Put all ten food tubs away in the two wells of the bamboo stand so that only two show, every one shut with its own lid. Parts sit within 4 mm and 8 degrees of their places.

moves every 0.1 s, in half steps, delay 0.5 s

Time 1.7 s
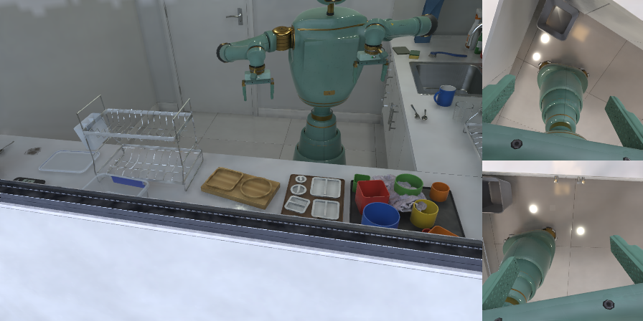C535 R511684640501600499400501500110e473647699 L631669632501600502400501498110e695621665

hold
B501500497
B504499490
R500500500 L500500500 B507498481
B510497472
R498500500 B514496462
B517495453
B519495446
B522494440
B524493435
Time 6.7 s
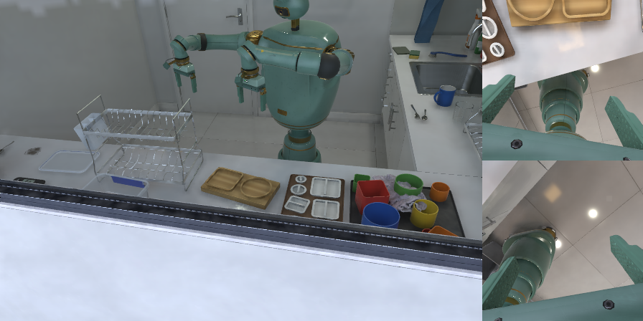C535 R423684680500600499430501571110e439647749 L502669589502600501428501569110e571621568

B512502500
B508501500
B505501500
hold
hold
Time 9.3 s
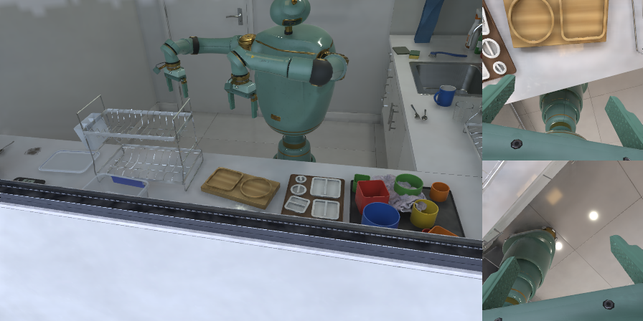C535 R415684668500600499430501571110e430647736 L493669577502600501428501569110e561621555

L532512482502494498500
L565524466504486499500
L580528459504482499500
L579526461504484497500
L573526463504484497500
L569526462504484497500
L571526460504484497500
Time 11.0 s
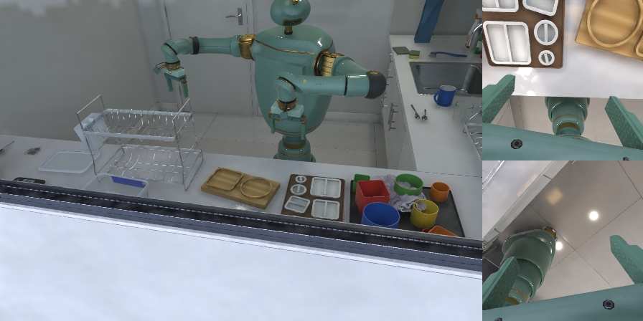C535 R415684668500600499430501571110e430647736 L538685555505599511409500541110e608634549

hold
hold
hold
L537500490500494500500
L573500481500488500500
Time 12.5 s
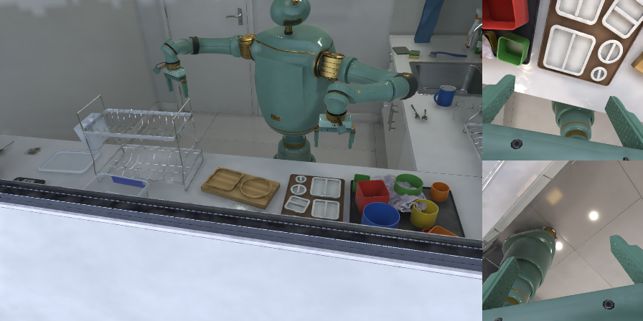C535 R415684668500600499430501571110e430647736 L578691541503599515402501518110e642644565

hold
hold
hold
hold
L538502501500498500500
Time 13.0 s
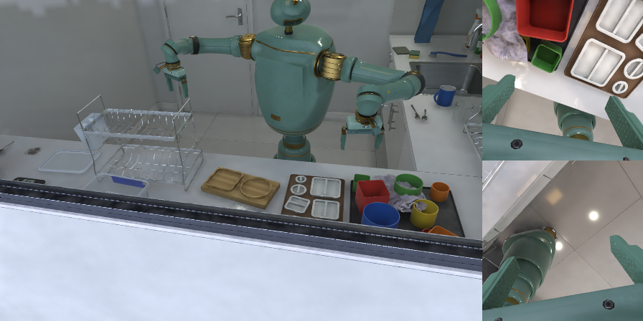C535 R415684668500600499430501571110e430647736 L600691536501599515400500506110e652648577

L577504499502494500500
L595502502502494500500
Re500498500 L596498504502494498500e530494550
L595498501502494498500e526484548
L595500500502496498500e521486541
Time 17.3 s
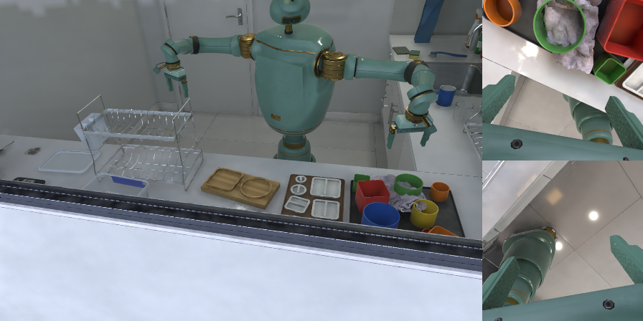C535 R415684668500600499430501571110e430647736 L640691537501598519400501497110e663645596

B505510500
B509519500
B509521500
B506513500
hold
hold
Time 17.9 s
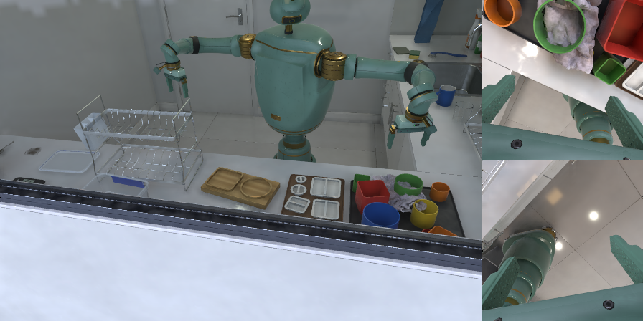C535 R415684667500600498430501571110e431647734 L641691535501598518400502497110e664645594

hold
hold
hold
hold
hold
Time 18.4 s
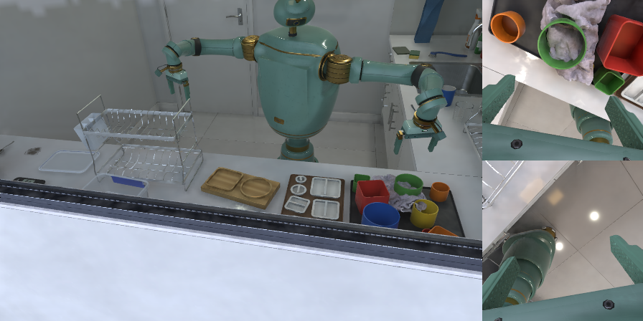C535 R418684661500600499430501571110e433647728 L643691529501598519400501498110e666645588

hold
hold
L469506478494500500500
L436510461488500499500
L424510452486500499500e478512455
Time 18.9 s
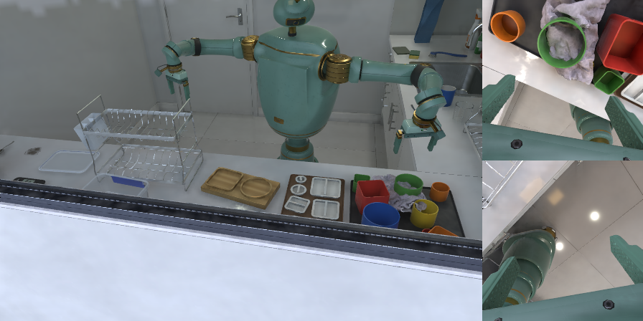C535 R418684660500600499430501571110e433647728 L643691529501598519400501497110e666645588

L426510452486500501500e476512455
L430510452486500501500e474506455
L430508454486502501500
L428508452486500501500
L427512450484500501500
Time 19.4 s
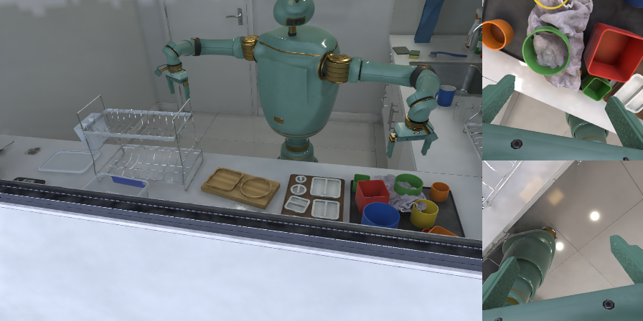C535 R418684661500600499430501571110e433647728 L635693523501599513400502497110e664646584

L427514450484500501500
L434510456486500501500
L459506474
hold
hold
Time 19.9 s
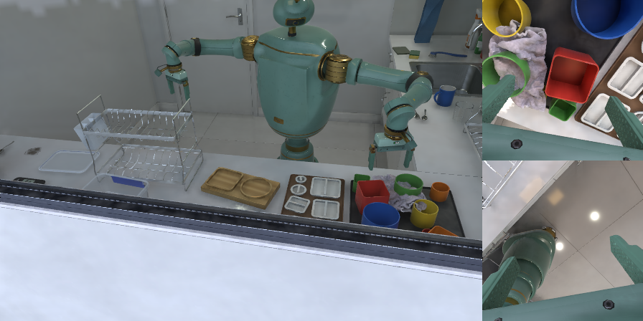C535 R418684660500600499430501571110e433647728 L613696508501600499400501497110e655646568

L502498502498500500500
hold
hold
hold
R500502500
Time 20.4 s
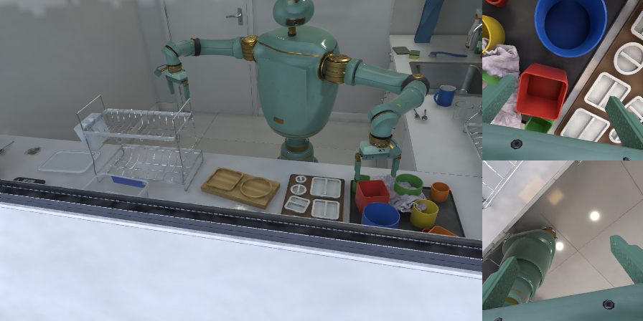C535 R418684660500600499430501571110e433647728 L604698502501600494400501497110e650645562

R500508500e500508500 Le500510500
R500514500e498514500 L500498500e500518500
R500520500e498520500 Le498522500
R500524500e498526500 Le498524498
R500528502e496530500 Le498528498
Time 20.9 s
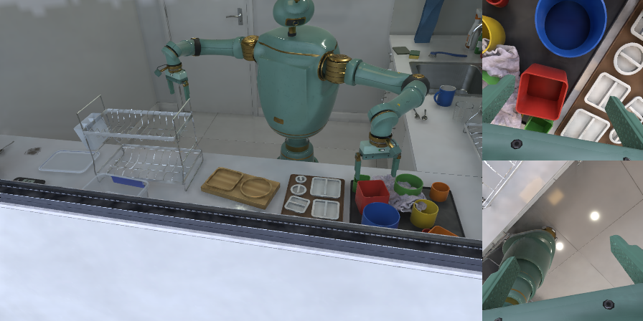C535 R418684660500600499430501571110e433647728 L604698502501600493400501497110e650645562

R500532502e496534500 Le496532498
R500536500e496536500 L500498500e496536496
R500538500e496538500 Le494536496
R500540500e496540500 Le494536494
R500542500e496538500 Le494534494
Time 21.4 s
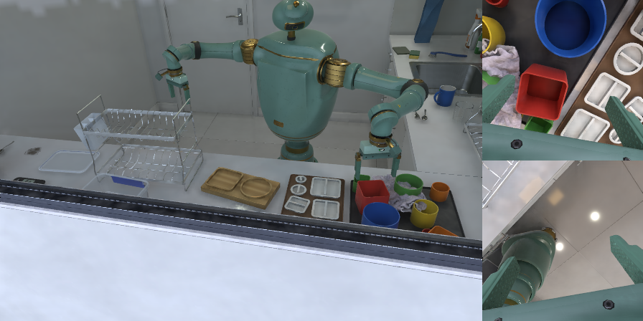C535 R418690660500600499430501571110e433651728 L604697502501600493400501497110e650650562

R500542500e496536502 Le494532494
R502540502e496538502 Le492534494
R502540502e494540500 Le490538491
R500538500e494542500 Le491540489
R500534500e494540498 L500500500e489540489
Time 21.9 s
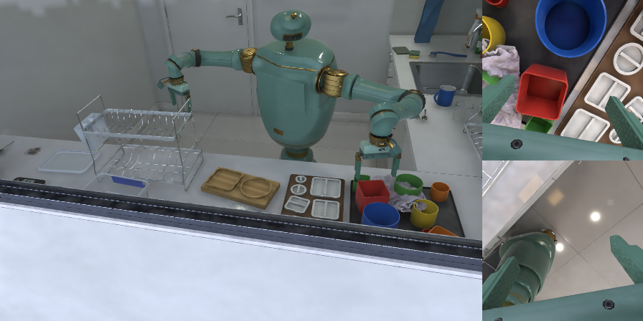C535 R418702660500600499430501571110e431664728 L604697502501600493400501497110e648661561

R500528502e494534500 Le489534489
R502524502e496528500 Le490526491
R502520502e498522500 L500502502e492520494
R502516500e498516500 Le494514496
R502512500e498510500 L502502500
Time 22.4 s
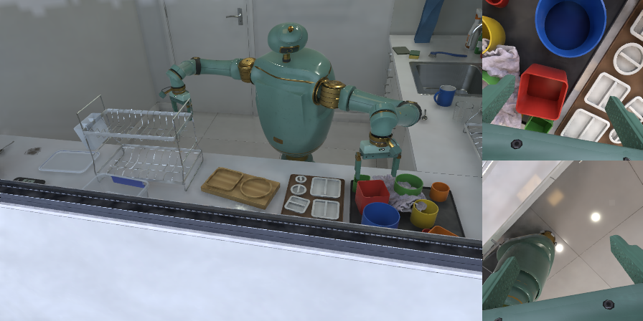C535 R418713660500600499430501571110e430675729 L604697502501600493400501497110e646671558

Re500506500
R500500502 L500500500
hold
hold
hold
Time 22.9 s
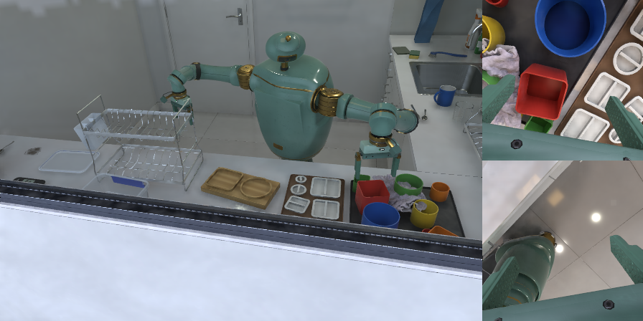C535 R418718660500600499430501571110e429680729 L604698502501600493400501497110e644676557

L482518469504498500460
L465536438506494500460
L460546426506492500460
L462546428506492500460
L464544432506494500500
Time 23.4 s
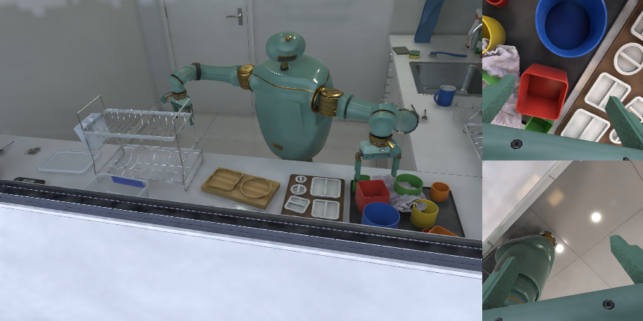C535 R418718661500600499430501571110e430680729 L604698502501600493400501497110e644676557

L465542438506494500500
L476528461
hold
hold
hold
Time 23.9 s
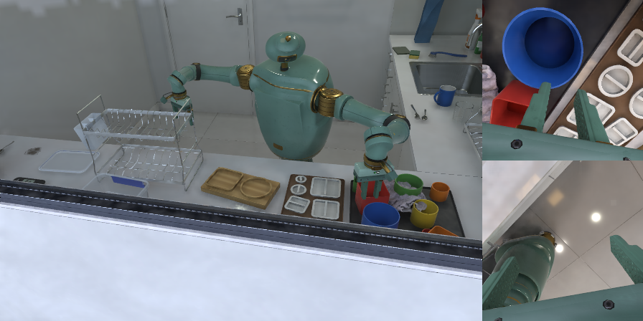C535 R418718660500600499430501571110e430680729 L595708485501600500400501492030e633676546

hold
hold
hold
hold
hold
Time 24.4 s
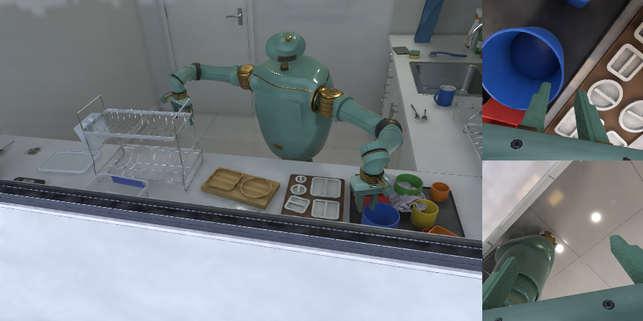C535 R418718661500600499430501571110e430680729 L591713478501600502401501490030e623676540

L500512500
L502524498
L502536500
L502544500500498500500
L502540500
L504528502
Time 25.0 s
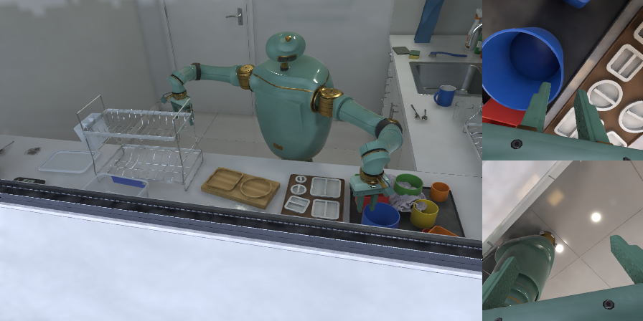C535 R418718661500600499430501571110e430680729 L591713478501600502401501490030e624676540

L502520502
L500512502
L500506500
hold
hold
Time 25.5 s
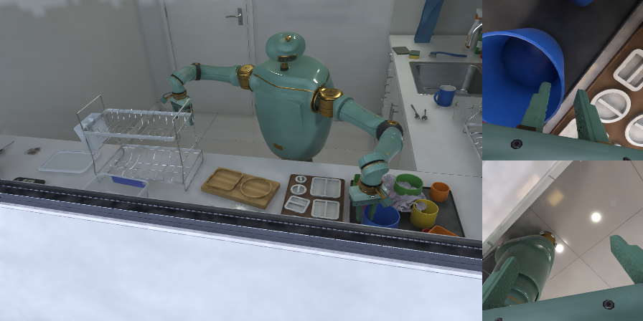C535 R418718660500600499430501571110e430680729 L592724478501600502401501489030e625679541

hold
hold
L500498502500500500470
hold
L502500500
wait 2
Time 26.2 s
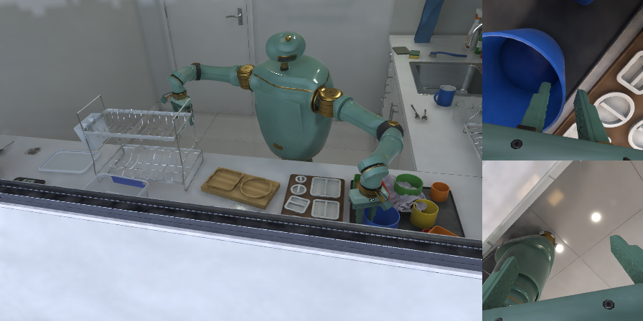C535 R418718661500600499430501571110e430680729 L592726478501600502401501489030e626679541

hold
L502488500
L502476500
L500464502
L498456502
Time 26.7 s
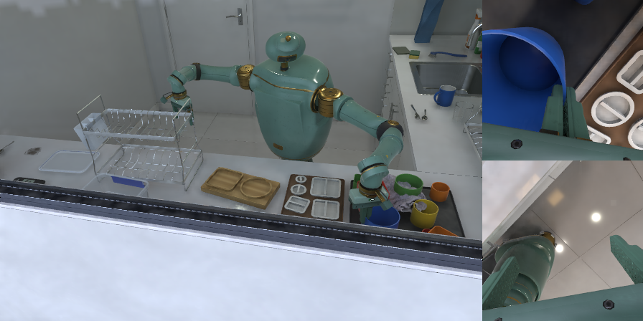C535 R418718661500600499430501571110e430680729 L592726478501600502401501489002e626679541

L500458502500500500500
L500468500
L500478500
L500484500
hold
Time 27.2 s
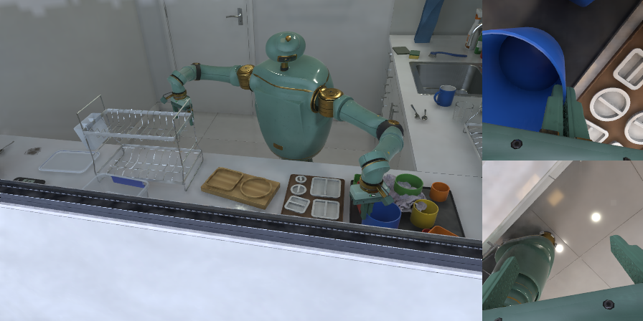C535 R418718660500600499430501571110e430680729 L592720478501600502401501489002e625678541

hold
L500498500
hold
L498498502
L481498509500504500500
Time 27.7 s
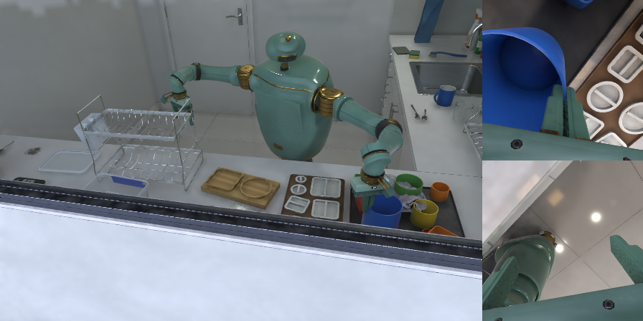C535 R418718660500600499430501571110e430680729 L592713478500600502401501489002e624677540

L463498520500508500500
L438498531500514498500
L422498540500518498500
L414498543500518500500e480494491
L414498544500518500500
L416496542500518500500
L416498544500520500500
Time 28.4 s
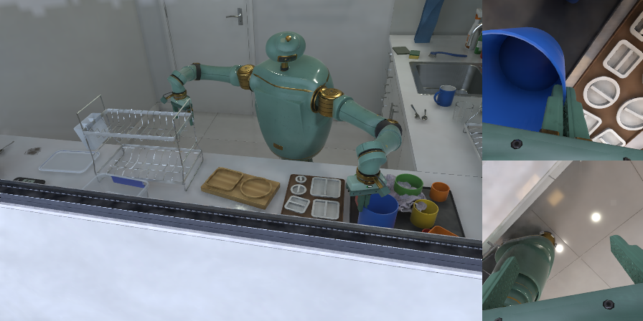C535 R418718660500600499430501571110e430680729 L586713481501600501400501493002e622677540

L416500544502520500500
L417500546502518500500
L421498550500518500500
L427498556500516500500
L431500562500516500500
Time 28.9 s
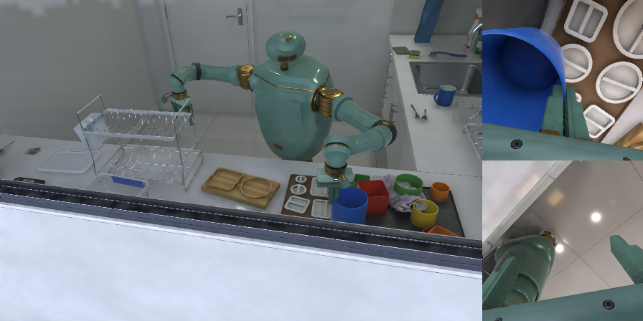C535 R418718661500600499430501571110e430680729 L564713491502600501400502509002e617676537

L432500567500516500500
L432500569500516502500
L432502571500516502500
L434502569500516500500
L436502569500516500500
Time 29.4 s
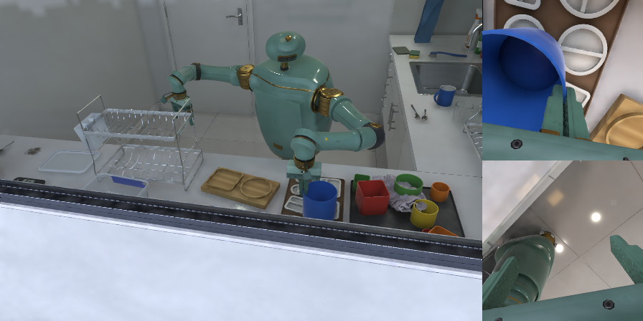C535 R418718660500600499430501571110e430680729 L540713505502600501404502527002e603675533

L436504569500514500500
L434504573500514500500
L436502573502516500500
L440500573502516500500
L442500571500514500500
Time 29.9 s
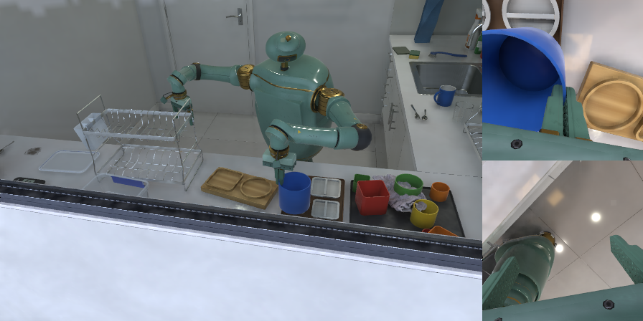C535 R418718660500600499430501571110e430680729 L522714522502600500409501540002e592674531

L444500567500514502500e433502512
L453500556500512502500
L462500542500510500500
L472496529500508500500
L483498521
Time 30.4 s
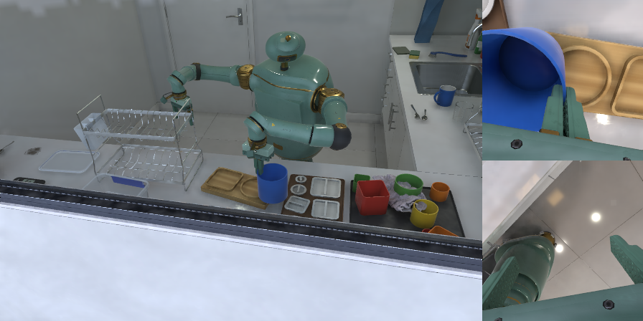C535 R418718660500600499430501571110e430680729 L504715541502600501415501553002e575672532

hold
L500500502
hold
hold
hold
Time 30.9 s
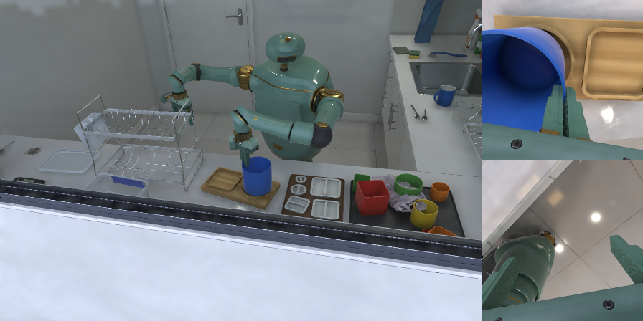C535 R418718661500600499430501571110e429681729 L492716555502600500421501562002e560672535

hold
L500502502
L500508502
L500512502498502500500
L500512502
L500512502500500500500
L500512500
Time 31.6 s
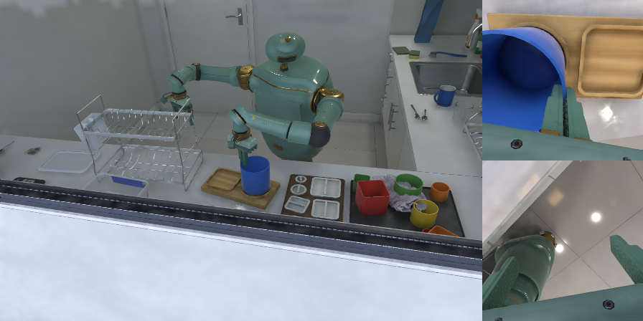C535 R418718661500600499430501571110e429681729 L491716556502600500421501562002e559672535

L502510500
L502506500
L502506500
L502508500
hold
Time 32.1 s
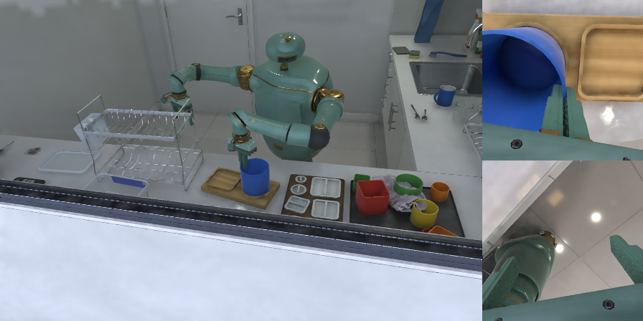C535 R418718661500600499430501571110e429681729 L491720556502600500422501562002e559674535

hold
hold
L502504500
L502500500
hold
hold
L502500500500500500528
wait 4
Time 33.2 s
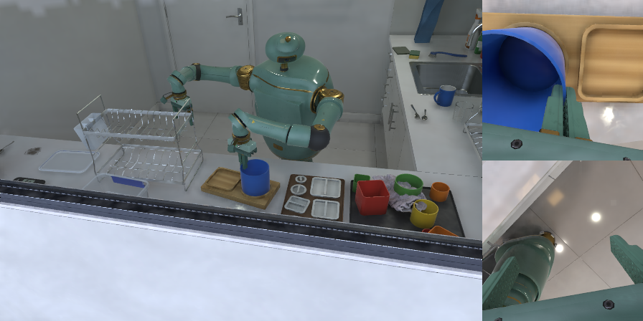C535 R418718661500600499430501571110e429681729 L491720556501600500422501562002e559675535

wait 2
L500486502
L502472502
L502458500e500476502
L502448498e498470504
L502450500e498468506
L500460504
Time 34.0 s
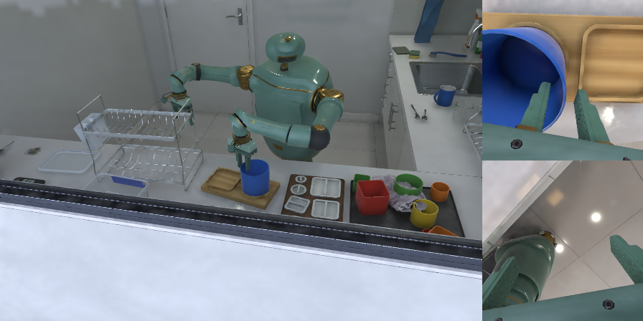C535 R418718661500600499430501571110e429681729 L491720556502600500422501562030e559675535

L500472502
L500484500
hold
hold
hold
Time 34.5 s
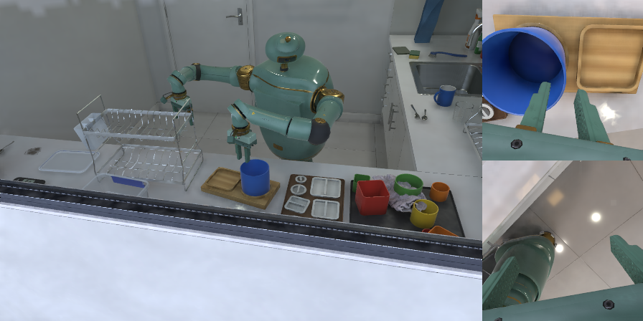C535 R418718660500600499430501571110e430680729 L491708556501600500422501562030e559666536

L519498489498496500500
L539498474496490502500
L560498457494486502500
L575498446494482502500
L581498442494478504500e589506483
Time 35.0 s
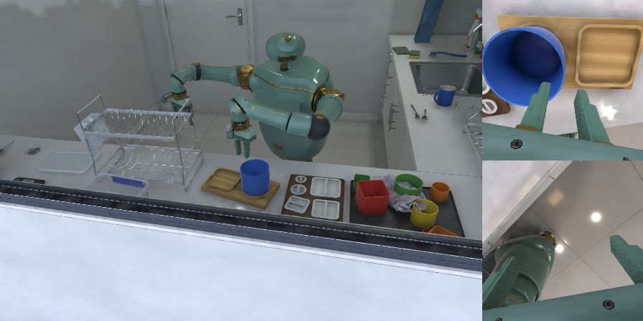C535 R418718661500600499430501571110e430680729 L491705556502600500422501562030e559665537

L585498442492478502500e591512487
L585498442492480502500
L581496442492480502500
L581496440492478502500
L581496442494478502500
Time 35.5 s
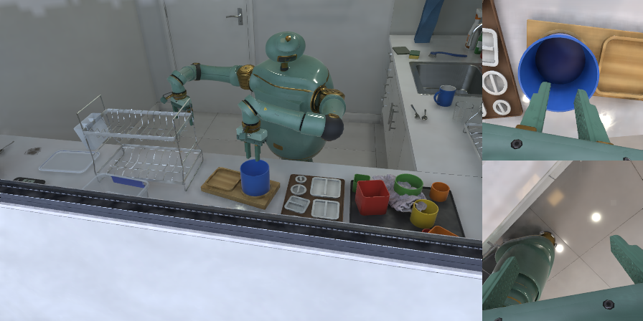C535 R418718661500600499430501571110e430681729 L505705546500600496415502552030e577665532

L581496442494480502500
L583494440492480502500
L585494442492478502500
L585494444492478502500
L585496442492480502500
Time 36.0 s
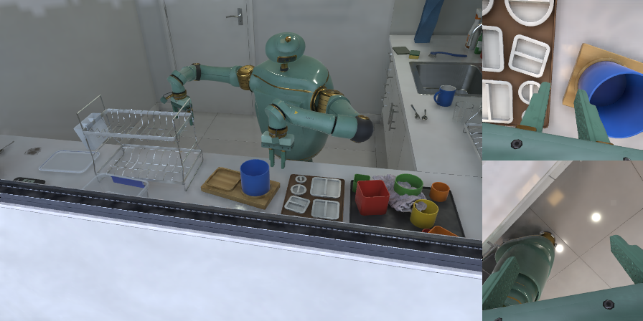C535 R418718661500600499430501571110e429681729 L526704532499599489407503535030e597667532

L583496440492480502500
L583498440492478502500
L583500440492478502500
L585502442492480500500
L585504444492480498500
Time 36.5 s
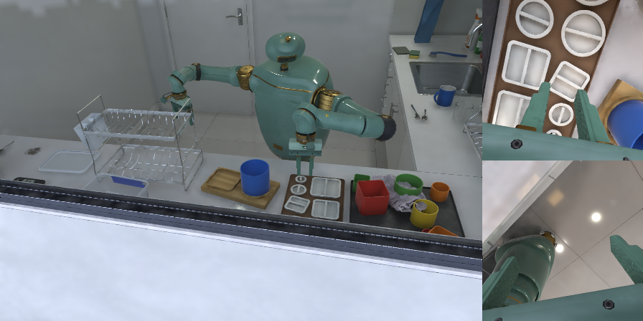C535 R418718661500600499430501571110e429681729 L551703514499598481401502514030e622671540

L585506446492480498500
L585508448492480498500
L585506448492480498500
L587504449492480498500
L587504449494480498500
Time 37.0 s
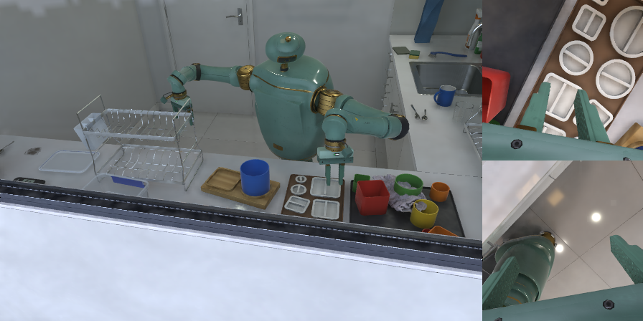C535 R418718661500600499430501571110e429681729 L572703500501597476400501496030e632675546

L589506447494480496500
L589508447492480496500
L589508447492480498500
L587506447492480498500
L585506446490480497500
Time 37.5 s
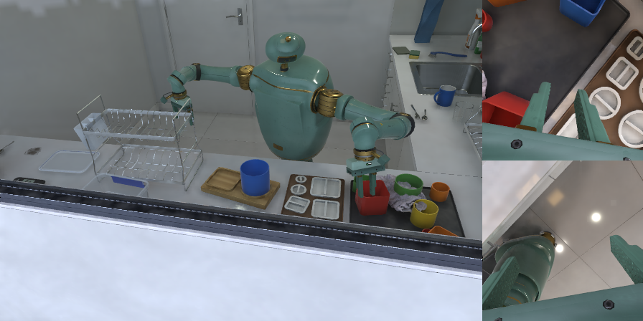C535 R418718661500600499430501571110e429681729 L596705486508595470403502477030e639677552

L585508446492480498500
L589508447492480498500
L585506452492482496500
L576504458492482496500
L562502463492484498500
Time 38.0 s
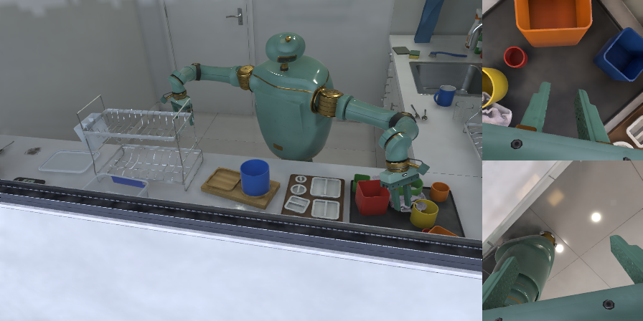C535 R418718661500600499430501571110e429681729 L621707472517593468409502459030e641678553

L548500468494490498500
L533500476494492498500
L519500485
L508498492498498498500
hold
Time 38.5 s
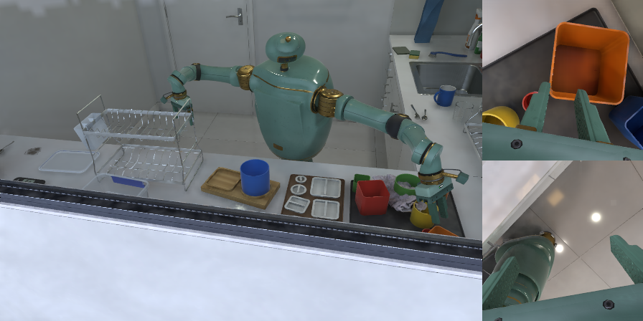C535 R418718661500600499430501571110e429681729 L645710459525591467418502443030e635677548

hold
hold
L500500500
hold
L500502500
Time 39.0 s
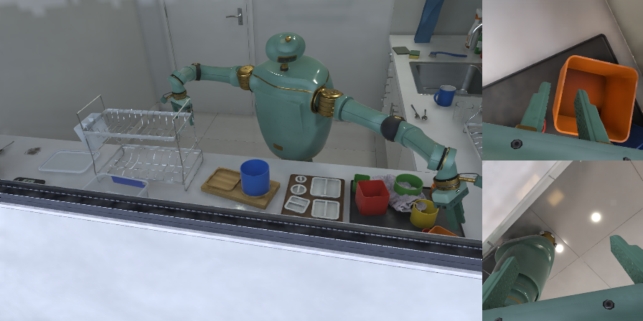C535 R418718661500600499430501571110e429681729 L654710454528590466422501437030e630675544

L500512500
L500526500
L500540500500498502500
L502548500
L500544498
L498536498
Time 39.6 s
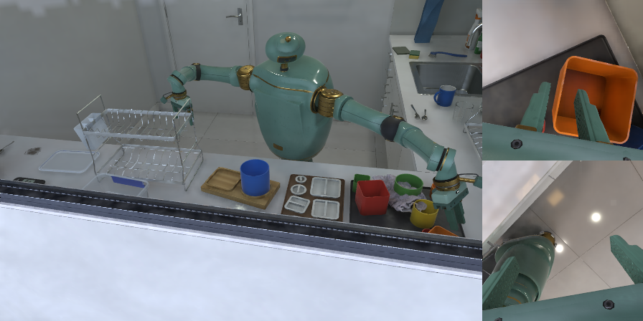C535 R418718661500600499430501571110e429681729 L654711453528590466422501437030e629676544

L496526498
L500516500
hold
hold
hold
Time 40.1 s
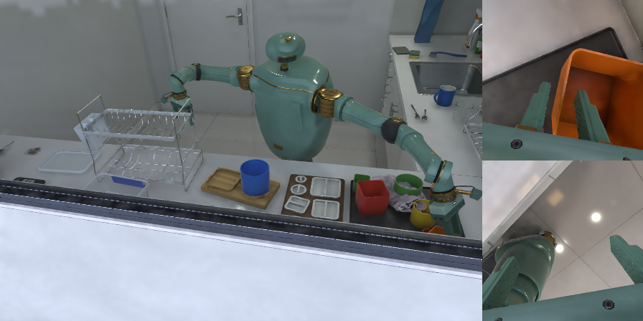C535 R418718660500600499430501571110e429681729 L654722453528590466423501436030e631678545

L500500500498498500500
L500500500498498500470
L500498500500500500500
hold
hold
hold
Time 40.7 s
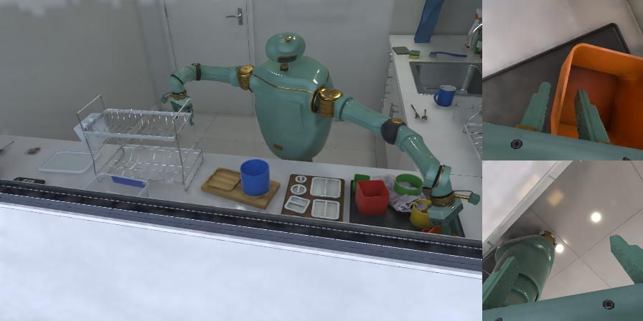C535 R418718661500600499430501571110e429681729 L654725453528590466423500437030e631679545

hold
hold
hold
L502498502
hold
L500498502
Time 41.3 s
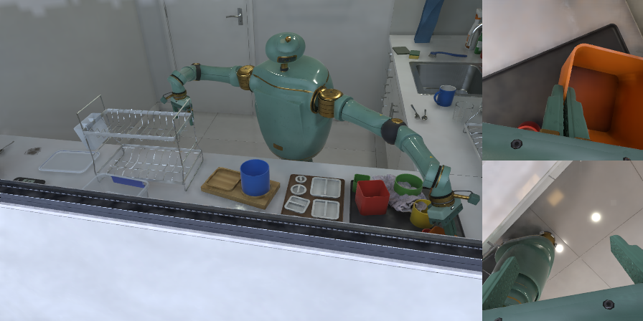C535 R418718660500600499430501571110e429681729 L653725453528590466423500436002e631679545

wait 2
L500486502
L500470502
L502454500
L502444500
L500444500
L500448500
